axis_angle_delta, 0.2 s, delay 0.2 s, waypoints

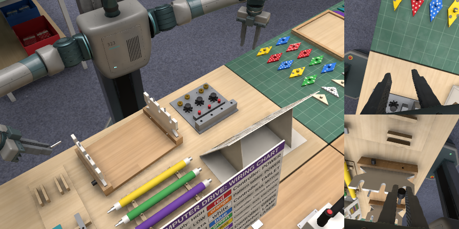R 478 -461 1058, -9 57 -82, -99 -16 -1, 16. L 397 497 1060, 0 0 -100, 87 50 0, 45. Base. Camera 1224 -318 1902, -58 28 -76, 49 87 -6

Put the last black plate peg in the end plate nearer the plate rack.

right position: 0.0 -0.2 -5.5; rotation: -0.62 -0.56 0.54 1.2; gripper: 0.0
left position: 0.0 0.1 -0.1; rotation: -0.77 -0.38 -0.51 0.7
base: 0.0 0.0 0.0
